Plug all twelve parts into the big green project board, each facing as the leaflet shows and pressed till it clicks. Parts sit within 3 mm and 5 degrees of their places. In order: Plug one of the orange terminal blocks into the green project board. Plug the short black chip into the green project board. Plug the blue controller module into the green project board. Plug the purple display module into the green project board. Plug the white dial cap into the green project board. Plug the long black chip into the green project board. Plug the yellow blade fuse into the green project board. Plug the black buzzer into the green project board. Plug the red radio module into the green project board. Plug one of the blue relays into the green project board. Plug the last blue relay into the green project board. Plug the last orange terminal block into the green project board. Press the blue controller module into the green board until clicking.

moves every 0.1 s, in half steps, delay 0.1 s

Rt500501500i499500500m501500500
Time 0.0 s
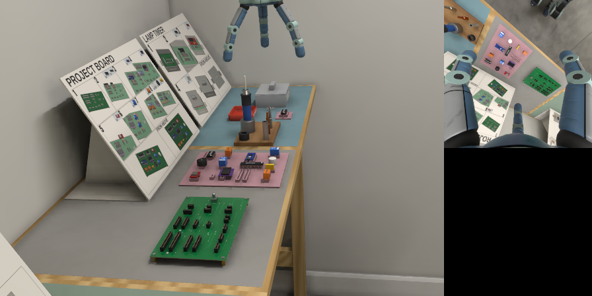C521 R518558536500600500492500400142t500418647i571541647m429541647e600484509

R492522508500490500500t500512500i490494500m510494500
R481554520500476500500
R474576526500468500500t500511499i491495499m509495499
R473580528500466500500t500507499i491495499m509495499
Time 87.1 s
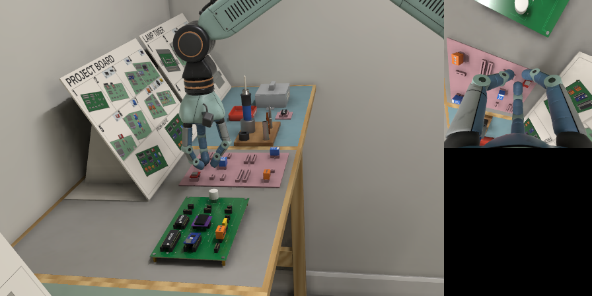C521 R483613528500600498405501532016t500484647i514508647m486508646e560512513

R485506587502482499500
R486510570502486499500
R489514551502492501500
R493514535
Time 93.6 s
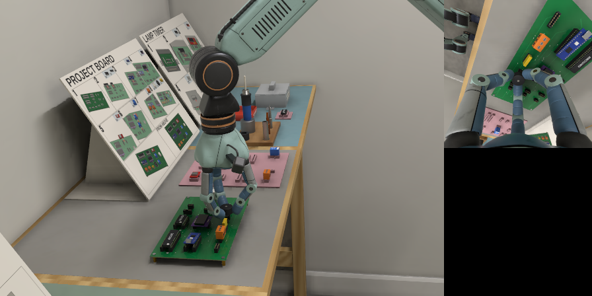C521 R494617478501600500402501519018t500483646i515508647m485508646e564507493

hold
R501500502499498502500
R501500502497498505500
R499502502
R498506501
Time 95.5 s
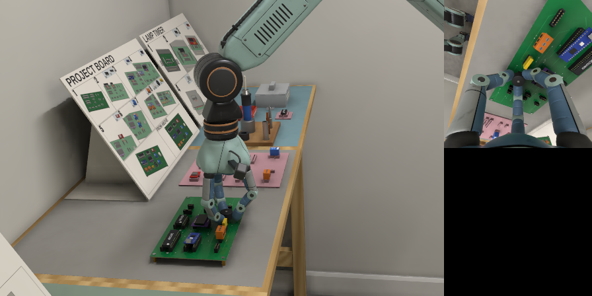C521 R494620478498600499402499519017t500484646i515508646m486508645e564507494

R500506500
R500506500
R500506500
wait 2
R500504500t500506498i491495496m508496497
R500502500t500501500i499500500m501500500
R500502500t500498500i502501500m498501500
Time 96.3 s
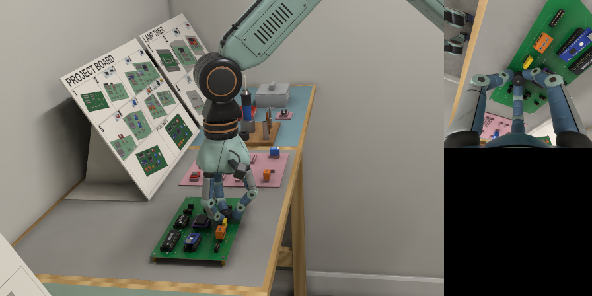C521 R494620478499600499402499519019t500483647i516509647m485509646e564507494

R500500500t500496500i503502500m497502500
R500494500i503502499
R499484498m498501500
R499476498t500498500i502501500
R499472502t500498500m498501500
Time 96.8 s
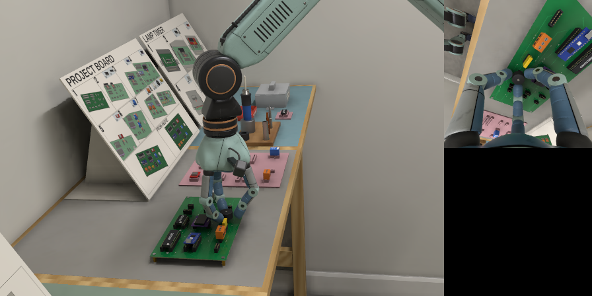C521 R494617478499600499402499519026t500479646i519511646m482510646e565506494

R495470518
R493472533m498501501
R493484527
hold
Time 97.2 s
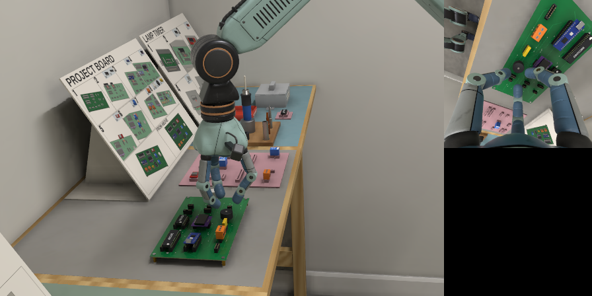C521 R493612482499600499402499519029t500478646i519511646m481511646e567504495

hold
hold
Rt500499500i501501500
Rt500491503i508505503m493504503
Rt500475505i524514505m476514505
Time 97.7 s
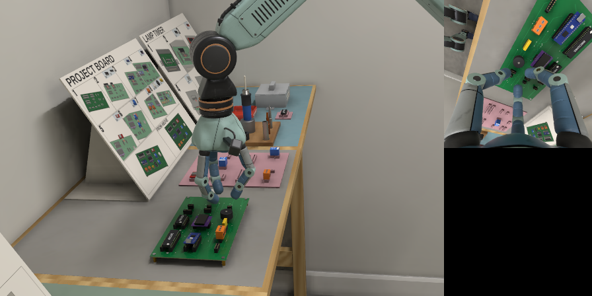C521 R492611483499600499402499519030t500477646i520511647m480511647e567504496

Rt500456504i537521503m460523503
Rt500453498i540523498m457525497
Ri531518495
Rt500481495m484509495
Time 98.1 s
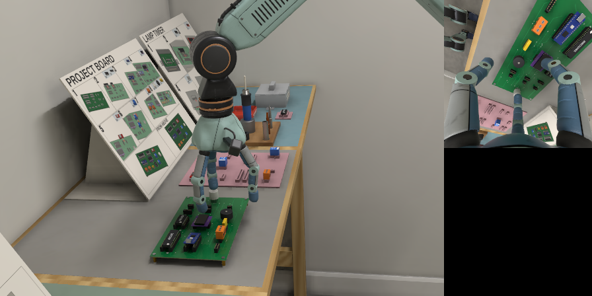C521 R492611483499600499402499519110t500436652i553530651m445532652e567504496

Rt500491497
hold
hold
R496500516500486500500t500510501i493496500m507496500
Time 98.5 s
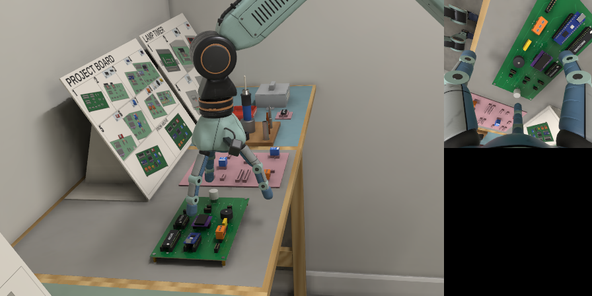C521 R492611483499600499402499519142t500417646i570541647m429541647e567504496

R491500534500468500500t500514501i490494500m510494500
R483500552500450500500t500513500i491495499m510495499
R478500569502436499500t500508499i491495499m509495499
R475500582502426499500t500505500i491495500m509495500
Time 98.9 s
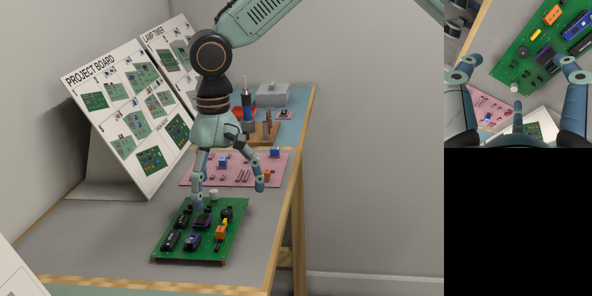C521 R490611490499600499400499497125t500430647i561535647m439535647e566505499

R475502588502420499500t500505500i490494500m510494500
R471500591500418500500t500505500i489494500m511494500
R471500589500418500500t500507500i490494500m510494500
R471498589502418501500t500508500i490494500m510494500
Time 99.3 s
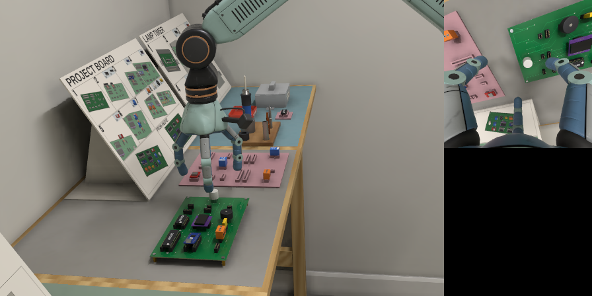C521 R485611508500600499418500442103t500436647i550529647m450529647e562509506

R472500587502418501500t500508500i490494498m510494498
R476510579502428499500t500509500i490494494m510494494
R480522568502442501500t500509499i490494490m510494490
R484530548502466501500t500509500i489494488m511494488
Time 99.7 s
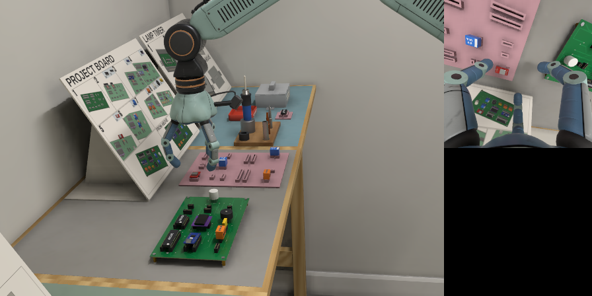C521 R478613529501600500469500405074t500448647i536520643m464520643e556517516

R490530532t500511495i490494492m510494492
R495524518500498500500t500512491i490494495m510494495
R498516507t500512488
R499508502t500513490i495497499m505497499
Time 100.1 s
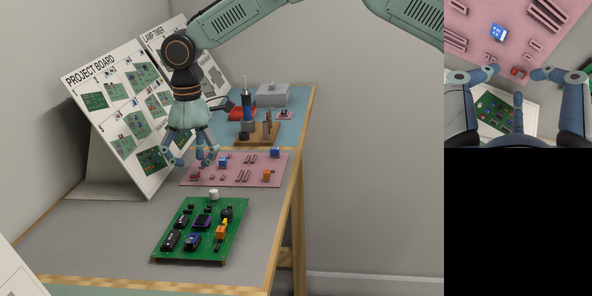C521 R476618535501600500479500402045t500462640i523513633m477513633e554522518

R500504500t500510494
Rt500507498
Rt500505499
Rt500494503i499500500m501500500
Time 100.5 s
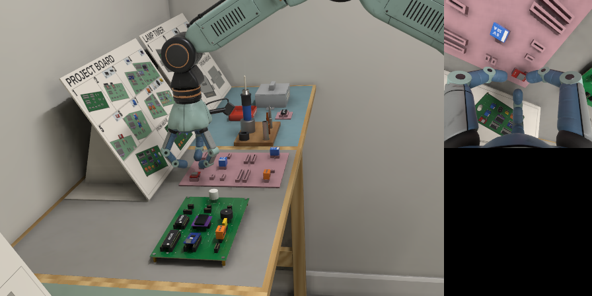C521 R476619535500600500479500402033t500473633i520511632m480511632e554522518

Rt500498500i496498498m504498498
R500502500t500503499i500500501m500500501
R499514498i501500501m499500501
R499526496i502501501m498501501
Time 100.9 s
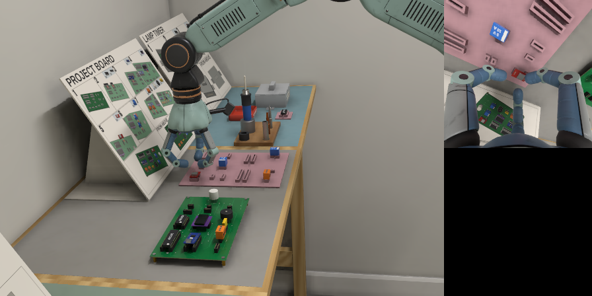C521 R476620535500600500479500402030t500474633i518511632m482511632e554522518

R498526499t500502500
R500518500
R500510500
R500504500
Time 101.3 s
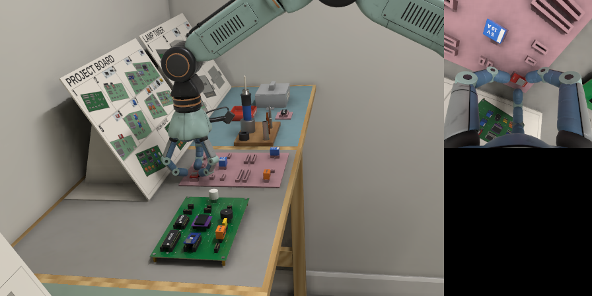C521 R476624535500600500479500402030t500477632i520511633m480511633e552524518

hold
hold
Rt500505500i496498500m504498500
hold
Ri496498500m504498500
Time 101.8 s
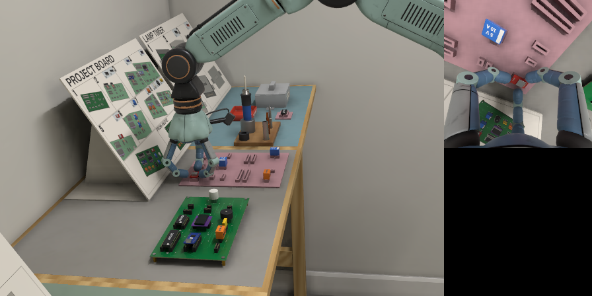C521 R476625535500600500479500402026t500480632i519511633m481511633e552524518

Rt500503500i496498500m504498500
Rt500503500i496498500m504498500
Rt500503500i496497500m504497500
Rt500498500i499500500m505497500
